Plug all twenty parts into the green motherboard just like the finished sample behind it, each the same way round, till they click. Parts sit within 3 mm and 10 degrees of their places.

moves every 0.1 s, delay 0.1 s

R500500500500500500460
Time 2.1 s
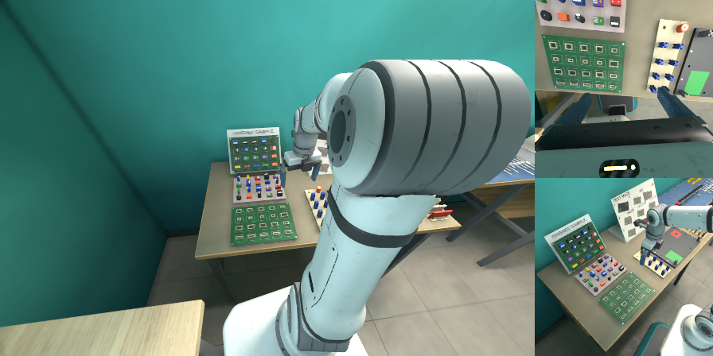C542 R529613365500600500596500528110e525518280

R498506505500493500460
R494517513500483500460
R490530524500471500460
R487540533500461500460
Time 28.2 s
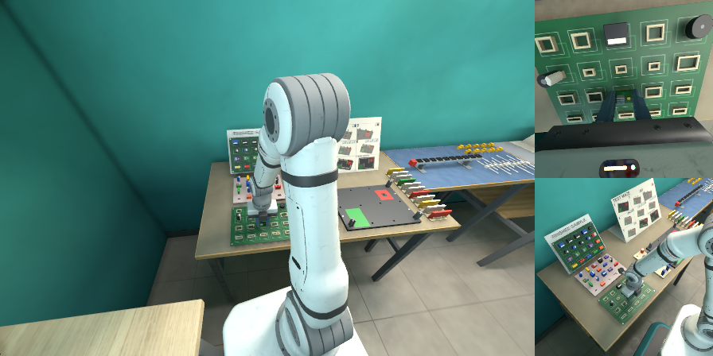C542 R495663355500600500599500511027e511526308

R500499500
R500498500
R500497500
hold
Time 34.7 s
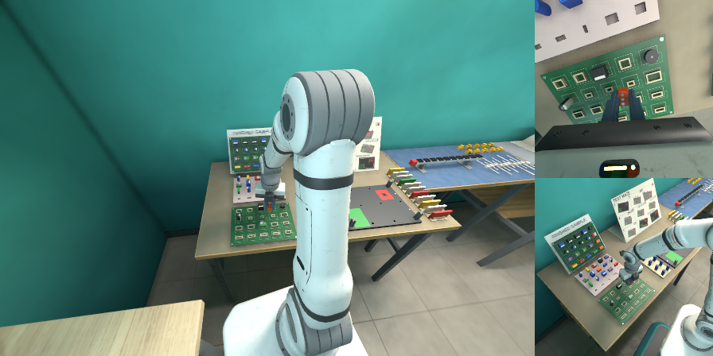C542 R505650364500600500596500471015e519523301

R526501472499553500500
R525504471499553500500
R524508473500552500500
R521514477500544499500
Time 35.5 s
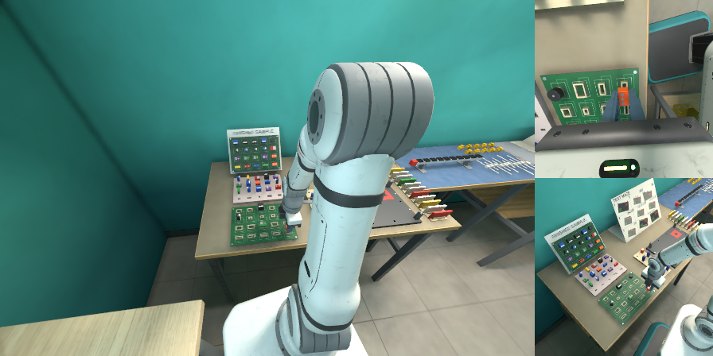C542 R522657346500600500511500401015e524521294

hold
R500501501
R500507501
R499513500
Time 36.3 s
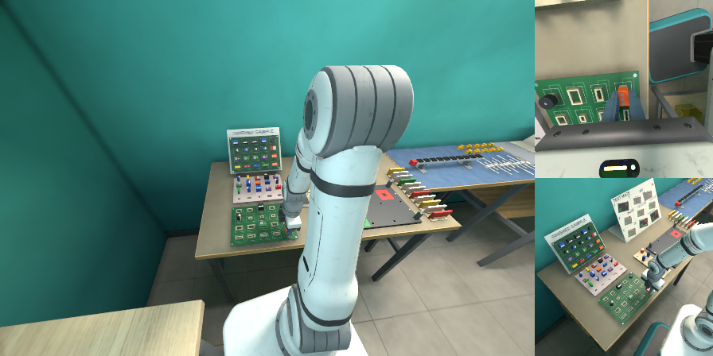C542 R522662346500600500511500401015e523523300

R499508500
R501510501
R501511501
R501511500
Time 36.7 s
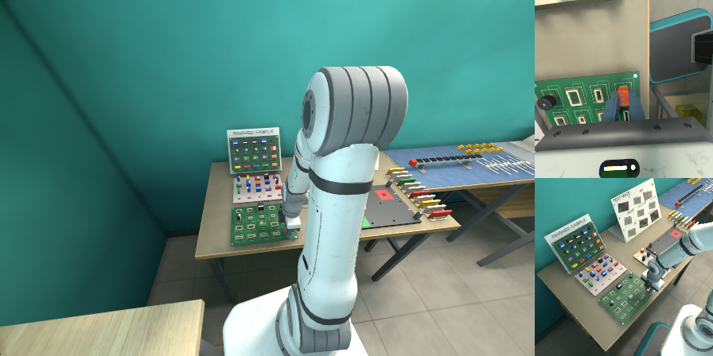C542 R522662347500600500511500401015e523523301

R500505499
R500499499
R500498499
hold
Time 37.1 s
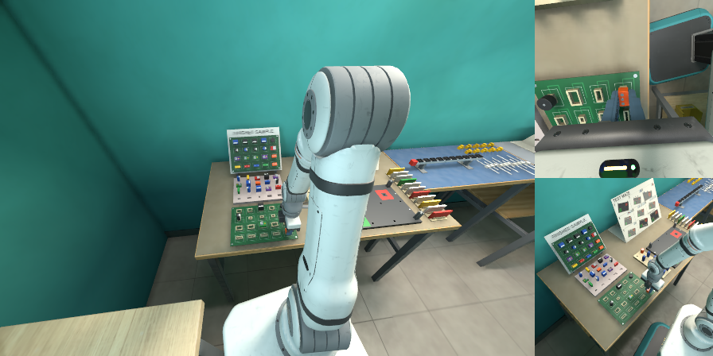C542 R521662346501600500511500401015e523522300

hold
R500498500500500500510
R500498500500500500507
hold
R500499500
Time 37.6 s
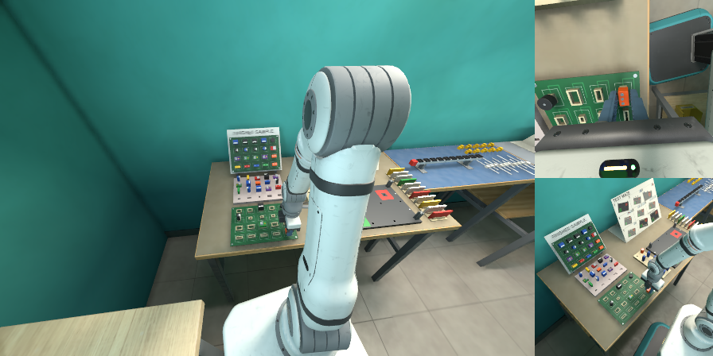C542 R521662346501600500511500401022e523522300

hold
hold
hold
R500495500
R500489500
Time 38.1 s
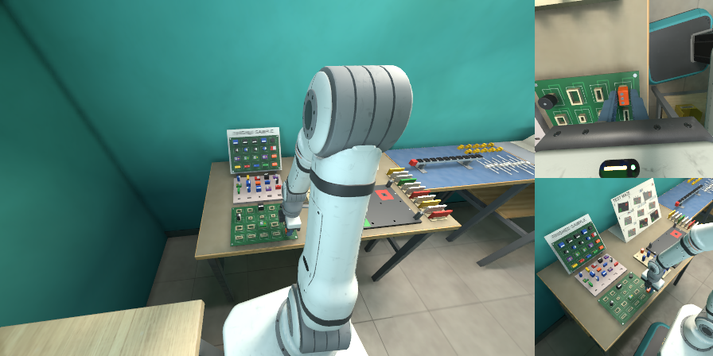C542 R521662346501600500511500401022e523522299

R500481500
R499478502
R498484515
R496494530
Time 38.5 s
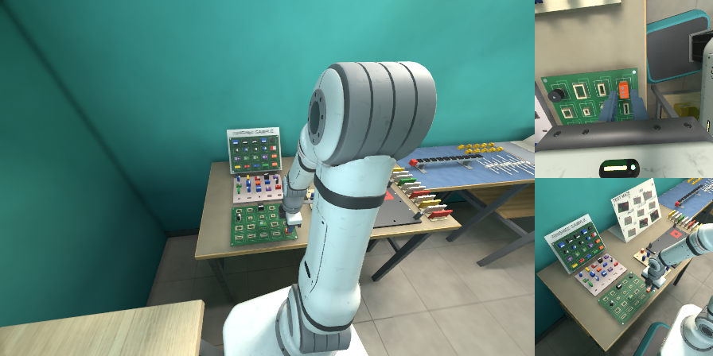C542 R521654347501600500511500401022e524520292

R494500549
R493500561
R492500566
R492501567
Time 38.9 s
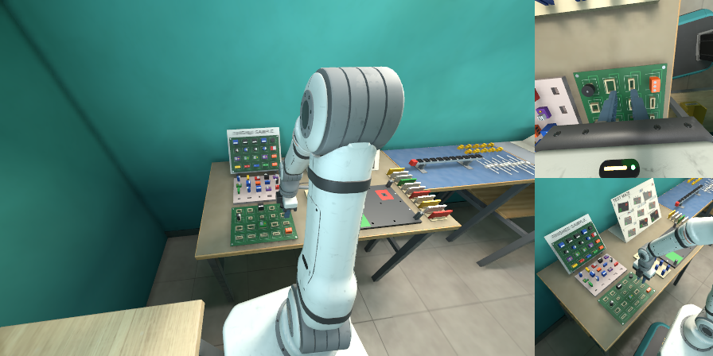C542 R519653368501600500510500401022e522526309

R492500567
R493500566
R493500560
R494501551
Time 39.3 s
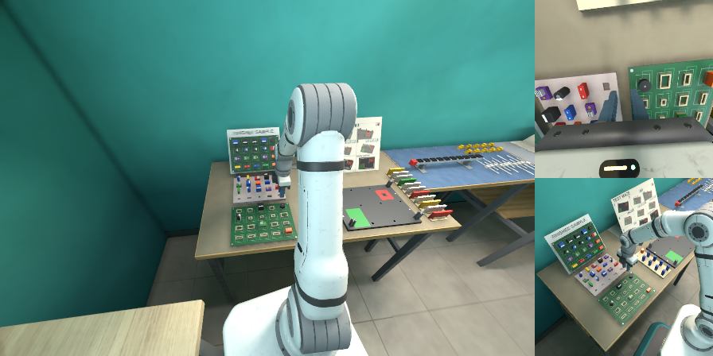C542 R516653395501600499510499401022e520536327

R496505536501500501500
R498508521
R499506508
R500502502
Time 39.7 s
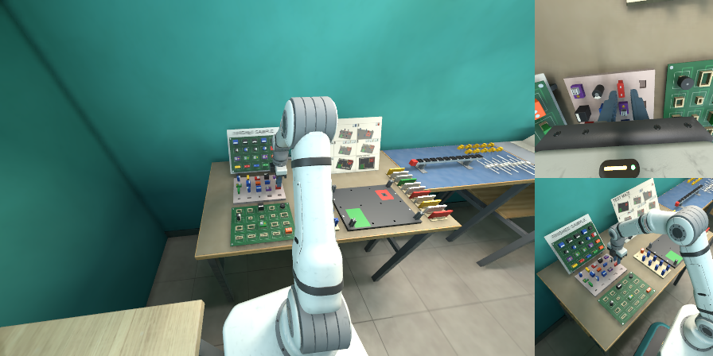C542 R515655409500600500510500401022e520542334

hold
hold
R500507500
R500514500
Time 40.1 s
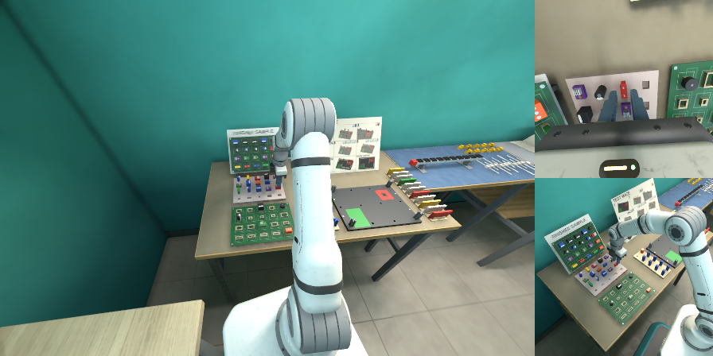C542 R515656409500600500510500401022e520542335

R500517500
R500514500
R500508499
hold
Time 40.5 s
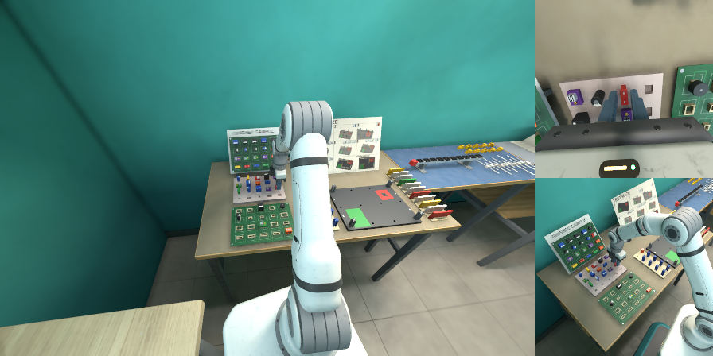C542 R515662409500600500510500401022e519545337

hold
R500499500500500500478
hold
hold
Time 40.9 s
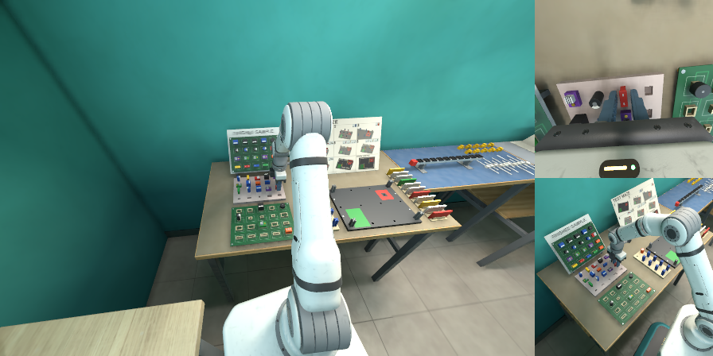C542 R515662409500600500510500401018e519545337

hold
hold
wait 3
R500494500
R500488500
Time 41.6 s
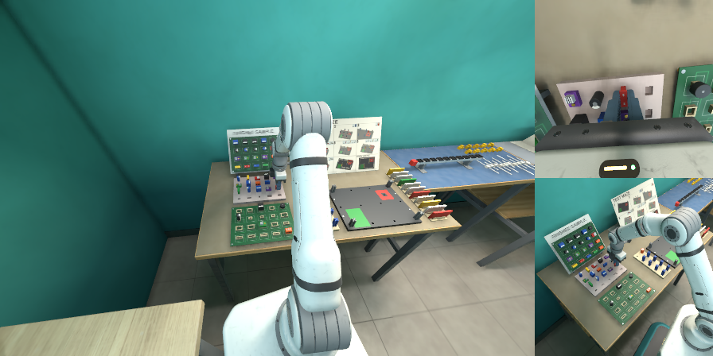C542 R515662409500600500510500401011e519544337

R500481500
R499477498
R495475487
R488478473
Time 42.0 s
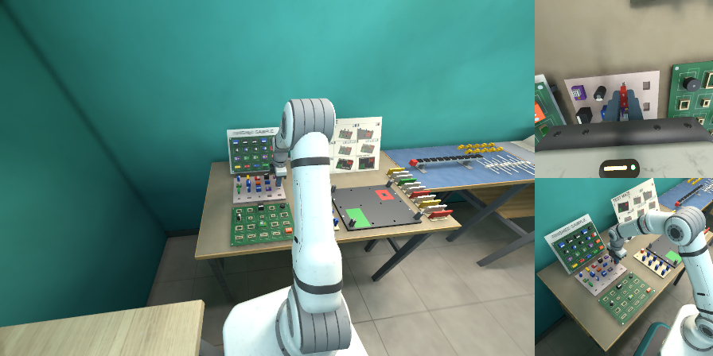C542 R514654408500600500510500401011e519540332

R481486457
R476495447
R475500441
R474500441
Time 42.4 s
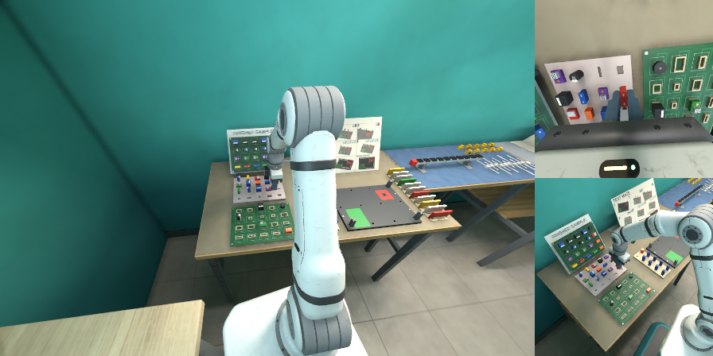C542 R506650390500600501511501401011e516530317

R474500441
R474499441
R474499441
R475500442
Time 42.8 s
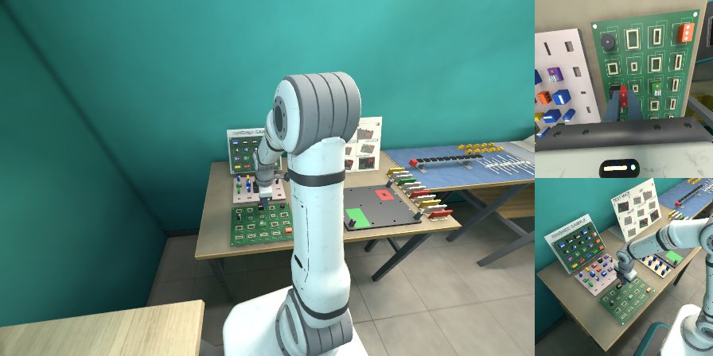C542 R495650365500600501511501401011e514523301

R477505447499500500500
R480509455
R486514469
R492517482
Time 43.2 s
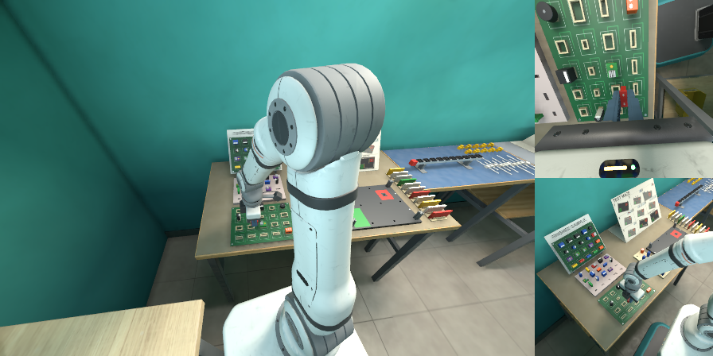C542 R486652345501600500511500401011e512521293

R496512493
hold
R500500499
hold
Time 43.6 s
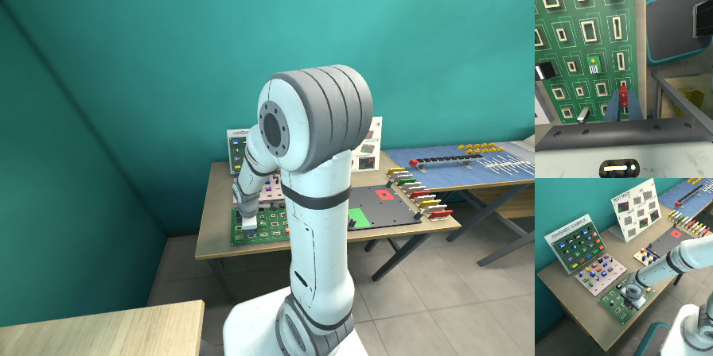C542 R484656342500600500511500401011e511522294

R500501500
R500506501
R500513501
R501515500
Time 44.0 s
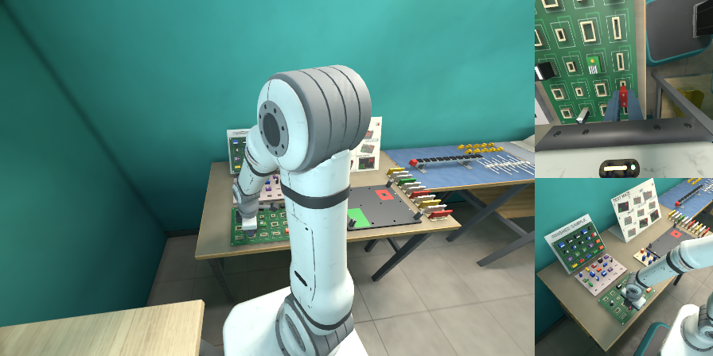C542 R484658342500600500511500401011e509523297

R501512499
R500510498
R498511499
R499509501
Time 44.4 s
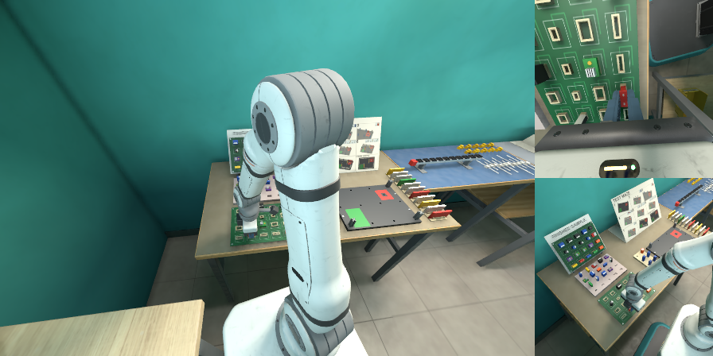C542 R484662342500600501511501401011e508524299

R501508502
R501504501
R500499500
R500498499
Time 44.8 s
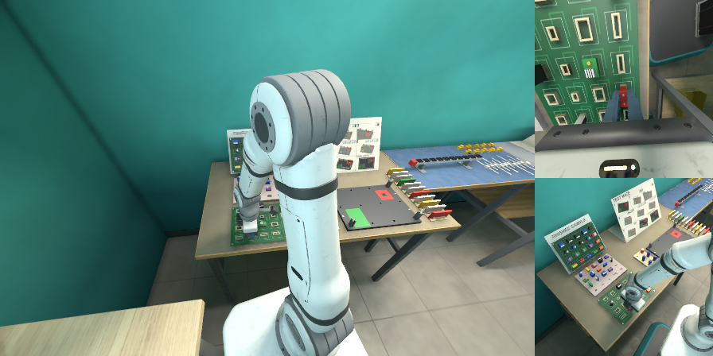C542 R484661342500600500511500401011e508524299

hold
hold
R500498499500500500510
R500498499500500500507
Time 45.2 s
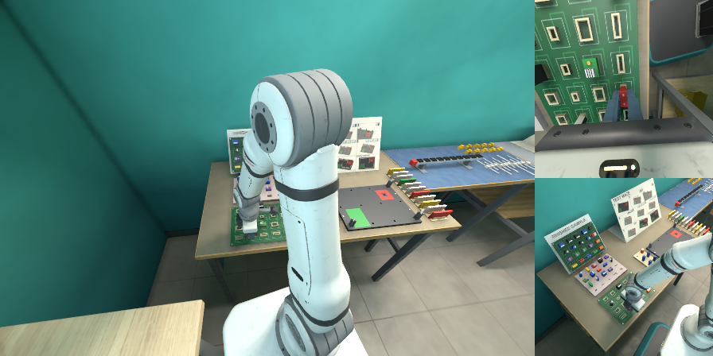C542 R484661342500600500511500401011e508524299

hold
hold
hold
R500500501
hold
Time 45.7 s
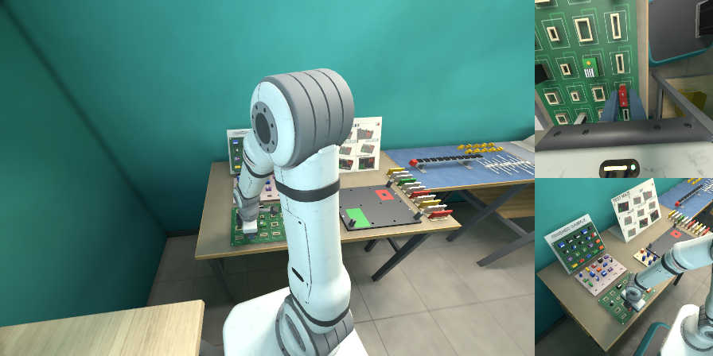C542 R484661342500600500511500401018e508524298

hold
hold
R500494500
R500488500
R500483499
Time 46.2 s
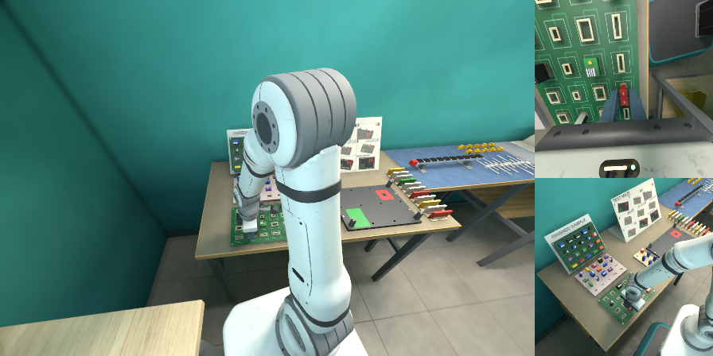C542 R484659342500600500511500401018e509523296

R500482502500500500508
R498487515
R496494531
R494499549
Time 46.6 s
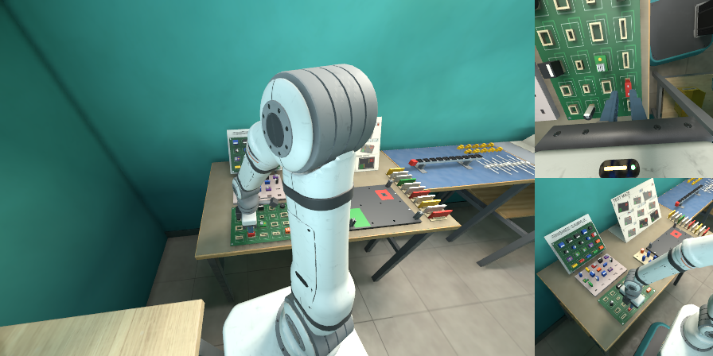C542 R483653348500600500511500401026e510522296

R493500560
R493501566
R492501567
R492500567
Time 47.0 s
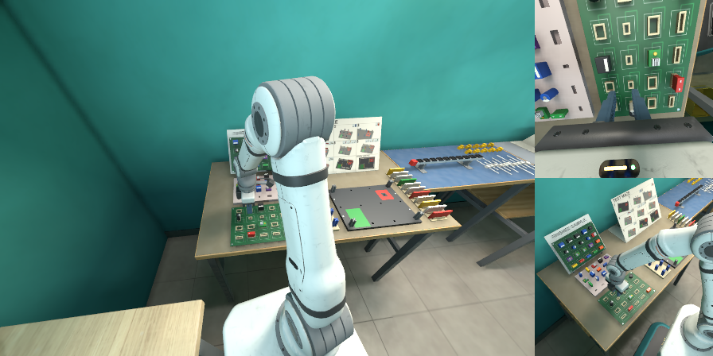C542 R481653374500600500510500401026e506530313

R492500566
R493500560
R494501551
R495504535
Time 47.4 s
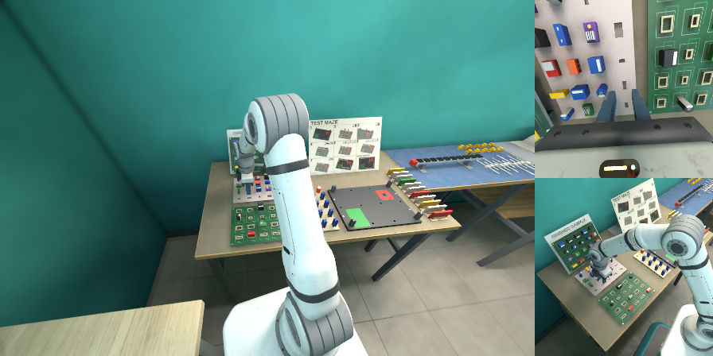C542 R478653399500600500510500401026e503540328

R497508521
R499507509
hold
hold
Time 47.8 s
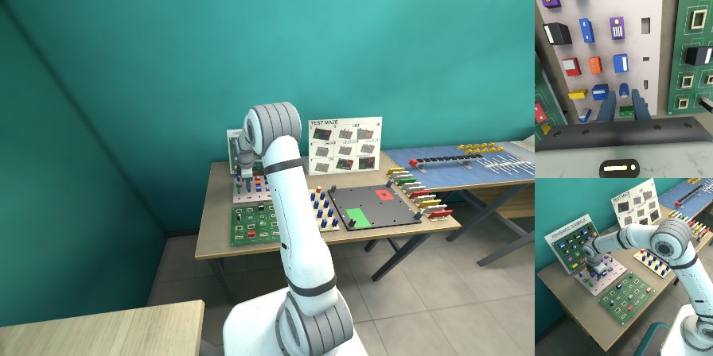C542 R478656405500600500510500401026e502544333

hold
R499507500
R500514500
R500517499
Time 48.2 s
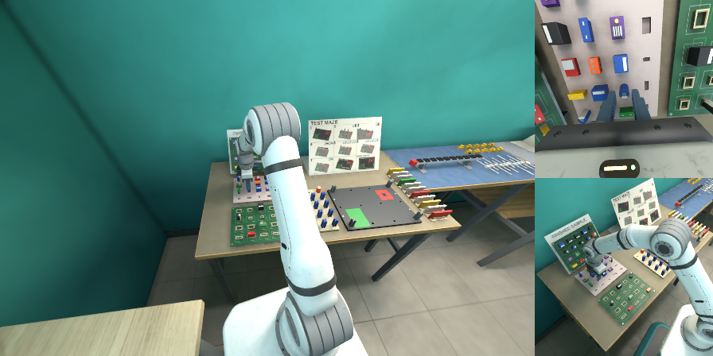C542 R477659405500600500510500401026e501545334

R500513500
R500507500
hold
hold
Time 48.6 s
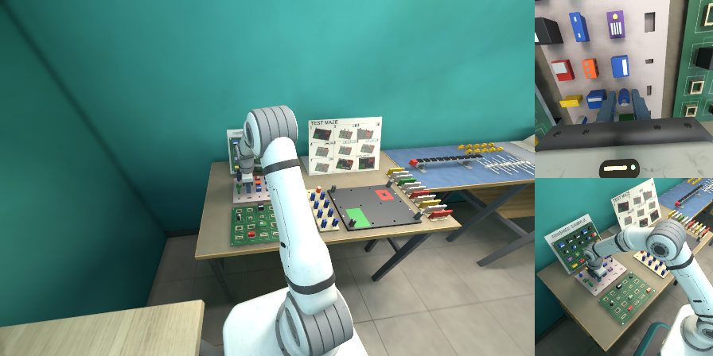C542 R477662405500600500510500401026e501547335

R500499499500500500474
hold
R500500500
hold
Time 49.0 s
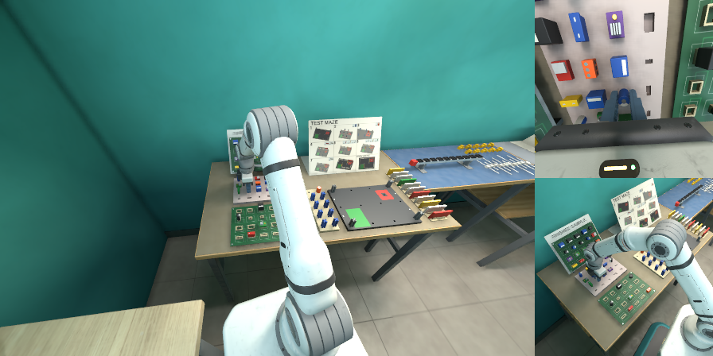C542 R477662405500600500510500401017e501546335

hold
hold
R500495500
R500488500
R500480500
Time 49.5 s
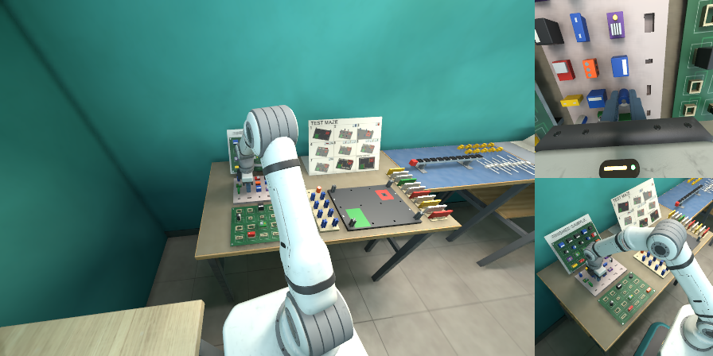C542 R477660405500600500510500401016e501546334

R500477499500498500500
R504476495500488500500
R508479489500476500500
R513486483500462500500
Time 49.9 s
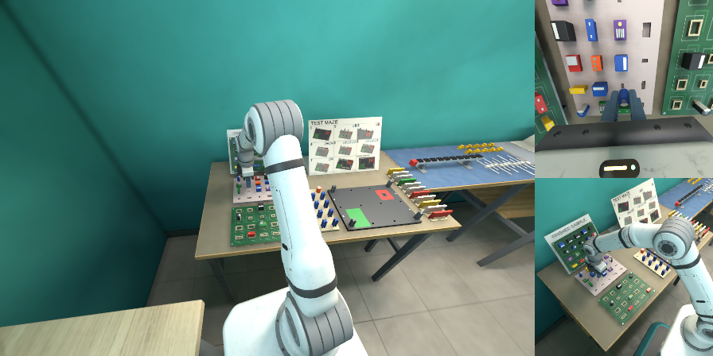C542 R479651403500600501527500404016e504541329

R516495479499452500500
R518500478499448500500
R518500478500447500500
R518499477500446500500
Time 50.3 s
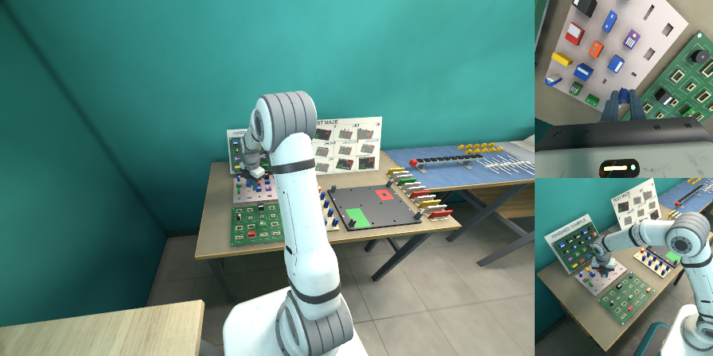C542 R486650394500600500584500446016e508535323

R517499477500446499500
R517500478500446499500
R518500478500447500500
R518500477500447500500
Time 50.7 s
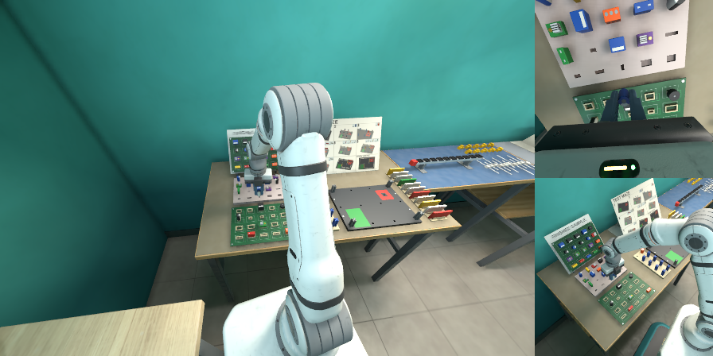C542 R493650384500600500598500521016e512530316

R518499477500446500500
R517499477500446499500
R518500478500447500500
R517504478500446500500
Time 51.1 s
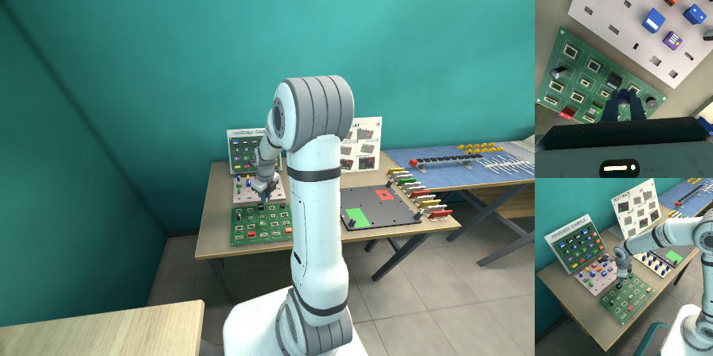C542 R500650375500600500556500583016e515527309

R517509478500448500500
R514514481500456499500
R511517486500467499500
R506512493500481500500
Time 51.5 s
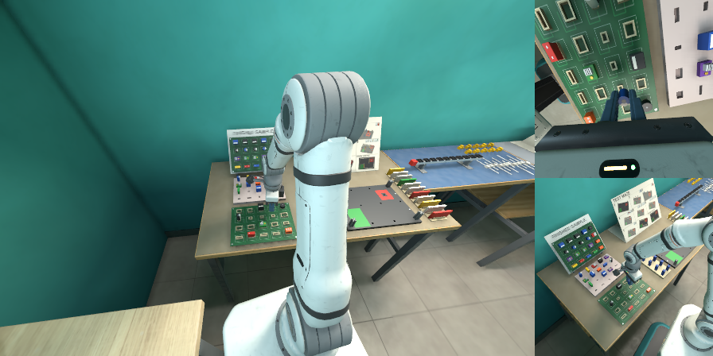C542 R506655367500600500495500600016e517526308

hold
hold
hold
R500507500
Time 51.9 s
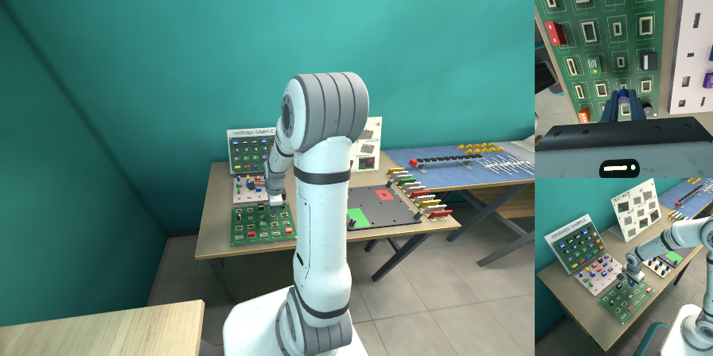C542 R507656366500600500489500599016e517526308

R500513499
R499515500
R499512501
R501510501
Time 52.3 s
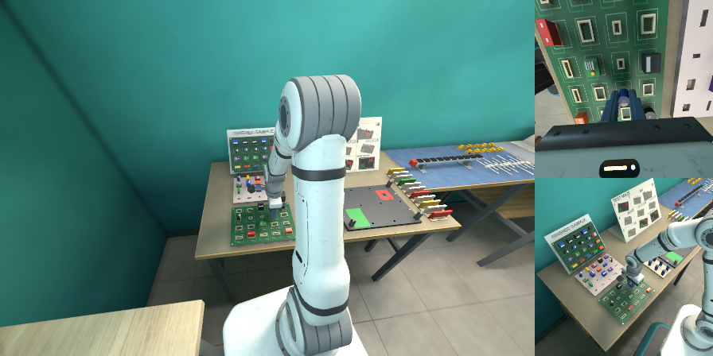C542 R506660367500600500489500599016e516527312

R502513500
R501514499
R499509498
R499504498
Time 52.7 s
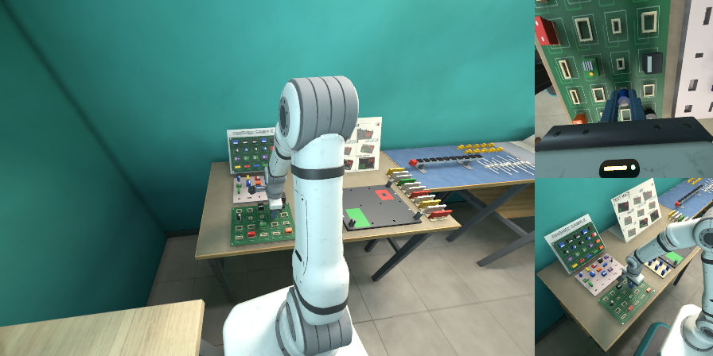C542 R507661367500600501489499599016e516528313

R499499499
hold
R499498499
hold
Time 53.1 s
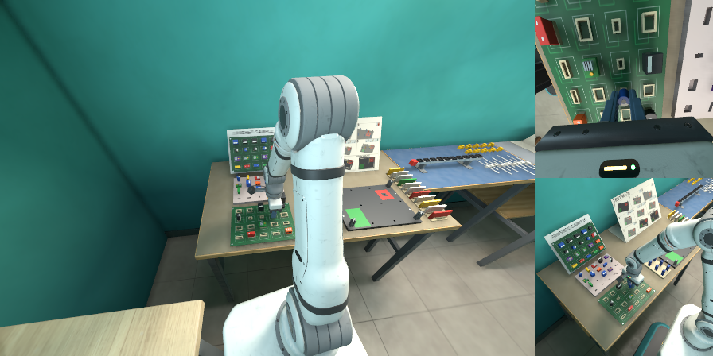C542 R507661366500600500489500599016e516528312

hold
R499498499500500500510
R499498500500500500508
hold
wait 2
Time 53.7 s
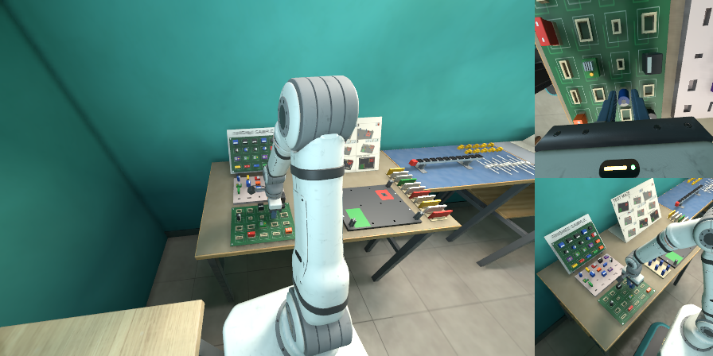C542 R506661366501600500489500599024e516528312

hold
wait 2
R500495500
R500489500
R500483500
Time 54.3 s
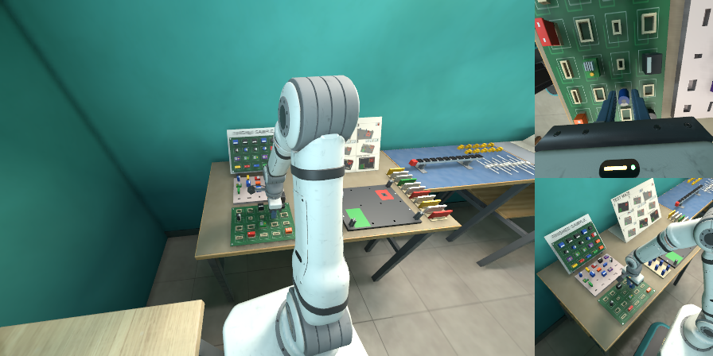C542 R507660366500600500489500599024e517527310

R500481502500500500504
R499486514
R497494529
R494500546
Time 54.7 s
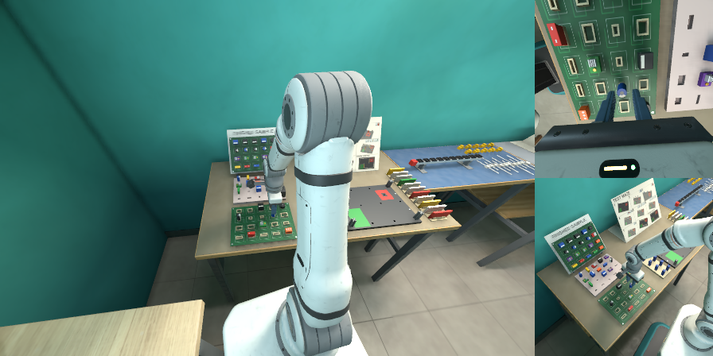C542 R506653370500600500489500599028e517527310

R493501558
R493500563
R493501562
R493505552
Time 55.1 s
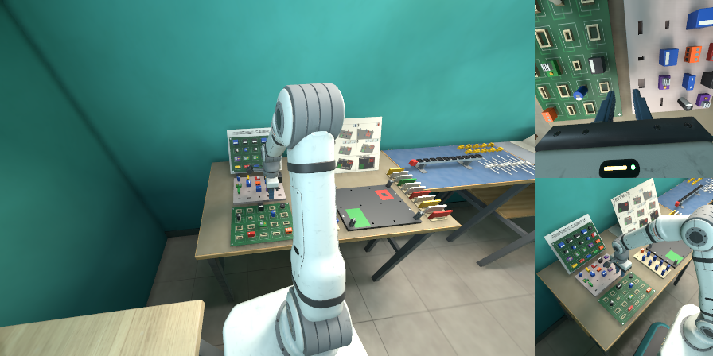C542 R504653394500600500489500599028e515536326

R495509539
R498507521
hold
hold
